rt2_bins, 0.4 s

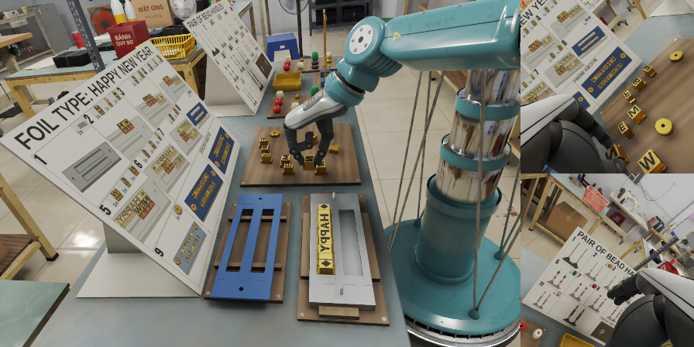R 464 -89 320, 0 0 -100, 100 0 0, 96, tips 15 -12 123, 21 106 124, 4 106 125. L 322 328 50, 0 0 -100, -97 -22 0, 6, tips 15 -31 124, 16 -60 125, 7 -44 65. Base. Camera 170 821 379, 38 -73 -56, -92 -38 -13

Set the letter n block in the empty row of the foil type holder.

0 128 128 128 128 128 128 0 128 128 128 128 128 128 128 128 128 117 141 129 128 128 130 255 128 128 128 128 128 128 128 128 128 128 128 128
